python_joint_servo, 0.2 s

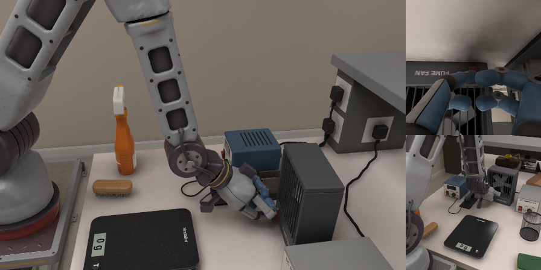R joints 13 31 137 -18 -35 -85, 851 -86 36, 73 0 -68, -1 100 0, 0, tips 0 0 147, 18 11 108, -18 11 108, -18 -11 108. Torso joints 341. Camera 608 -649 567, 14 86 -50, 99 -16 1
arm.servo_j([0.235, 0.538, 2.384, -0.309, -0.611, -1.480])
arm.gripper.move(0.000)
arm.move_thumb(0.000, 0.000, 0.147)
arm.move_index(0.018, 0.011, 0.108)
arm.move_middle(-0.018, 0.011, 0.108)
arm.move_ring(-0.018, -0.011, 0.108)
torso.move(0.341)

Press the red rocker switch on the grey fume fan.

arm.move_thumb(0.000, -0.001, 0.147)
